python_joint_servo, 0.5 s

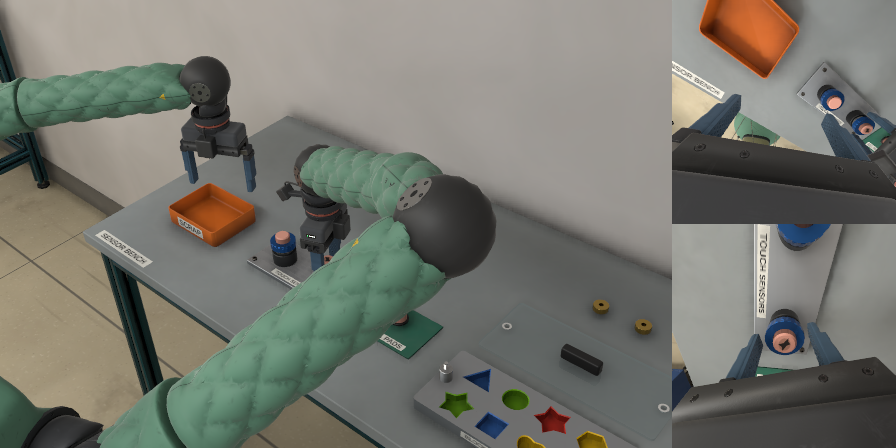R joints -30 134 27 117 120 -64 137, 665 -329 62, 0 0 -100, 100 -7 0, 62. L joints 108 18 -87 94 -73 97 -103, 723 -105 176, 0 0 -100, 0 -100 0, 110. Torso joints 453. Camera -425 -770 1042, 74 29 -60, 31 -95 -6
right.servo_j([-0.531, 2.347, 0.478, 2.049, 2.100, -1.125, 2.390])
right.gripper.move(0.062)
left.servo_j([1.881, 0.308, -1.512, 1.632, -1.271, 1.698, -1.790])
left.gripper.move(0.110)
torso.move(0.453)

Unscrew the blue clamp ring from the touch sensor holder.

right.servo_j([-0.539, 2.340, 0.490, 2.049, 2.090, -1.135, 2.319])
right.gripper.move(0.035)
